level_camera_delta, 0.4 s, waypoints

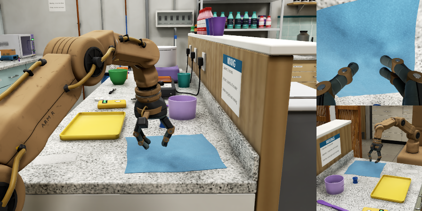R -10 274 703, 11 97 21, -98 7 16, 29, tips 0 -22 122, 10 22 123, -10 21 123. Camera 320, 0 25 97, 100 1 0

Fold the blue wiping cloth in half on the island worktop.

R468503456474450506501t500500500i500500500m500500500
